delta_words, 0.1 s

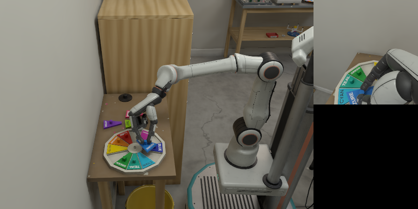R -47 803 872, 12 78 -61, -99 8 -9, 1, tips 22 50 176, 23 80 178, 10 64 89, -14 61 80, -31 60 72. Camera 881, 0 58 81, 100 0 0

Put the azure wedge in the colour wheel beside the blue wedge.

R right 21 down 12 near 21 tipnear 1 ccw 9 tipright 1 close 1t501510497i502490496m500500500r500499500l501500500
